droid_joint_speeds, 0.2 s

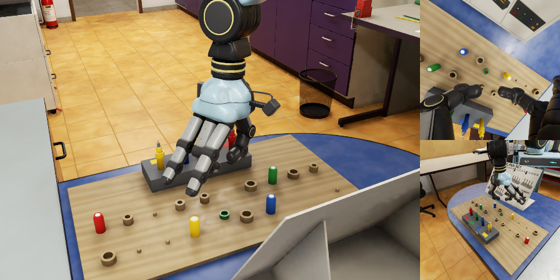R joints 53 40 34 119 -27 33 -82, 571 -207 134, 0 13 -99, 17 98 12, 30, tips 0 -28 158, 30 124 157, 0 25 160, -30 122 160. Torso joints 530. Camera 254 378 566, 44 -75 -49, -87 -49 -3

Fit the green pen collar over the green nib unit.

[-0.08, 0.13, -0.04, -0.01, -0.36, -0.07, -0.35, 0.80, 0.000, 0.000, 0.000, 0.000, 0.000, 0.000, 0.000, 0.000, 0.000, 0.000, 0.000, 0.000, 0.000]
